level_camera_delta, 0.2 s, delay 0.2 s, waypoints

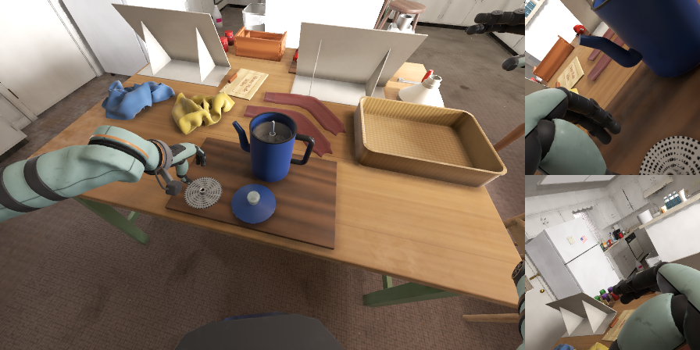R 294 94 284, -96 19 19, 17 -11 98, 81, tips 13 -10 103, 18 89 104, 3 90 105. L -160 395 302, 3 100 8, -37 9 -93, 44, tips 13 -11 104, 18 -68 105, 3 -67 105. Camera 1269, 2 80 60, 100 -2 0

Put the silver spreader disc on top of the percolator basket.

R500500500500500500500 L500556499494497502501t500500500i500500500m500500500
